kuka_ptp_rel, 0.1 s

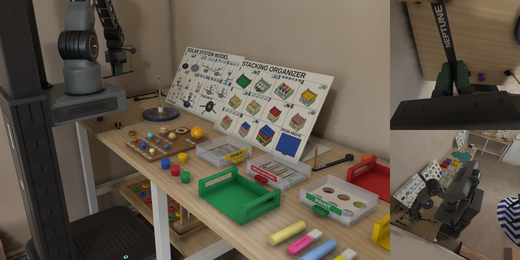R joints -47 25 122 0 33 31, 317 279 928, 0 1 -100, 28 -96 -1, 12. Torso joints 545. Base. Camera -358 -1300 1285, 54 76 -37, 81 -59 -2

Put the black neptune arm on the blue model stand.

PTP_REL {A1 1.81, A2 -1.56, A3 0.43, A4 0.20, A5 1.15, A6 -5.26}
GRIP(0.0)
